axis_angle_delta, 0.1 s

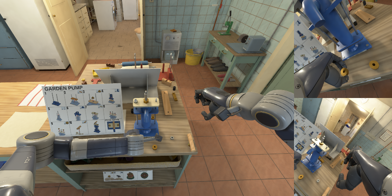R 470 -200 331, 25 18 -95, 91 27 30, 20, tips 17 22 106, 17 71 108, 6 43 74, -10 40 66, -21 39 60. L 476 56 46, -1 1 -100, -97 -22 0, 20, tips 15 -26 124, 24 -61 126, 6 -61 125, -10 -43 56, -22 -42 51. Base. Head 0 43. Camera 117 -1 716, 73 0 -68, 0 -100 0

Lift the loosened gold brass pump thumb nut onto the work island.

right position: 0.0 0.0 0.0; gripper: 2.0; thumb: 0.0 -0.1 0.0; index: 0.0 0.1 0.0; middle: 0.0 0.0 -0.1; ring: 0.0 0.0 0.0; little: 0.0 0.0 0.0
left position: 0.1 -0.3 -1.6; rotation: -0.70 -0.65 0.29 0.2; gripper: 0.5; thumb: 0.3 -2.3 -0.7; index: -0.2 1.4 -0.5; middle: 0.0 1.0 -0.4; ring: 0.0 0.0 0.0; little: 0.0 0.0 0.0
base: 0.0 0.0 0.0
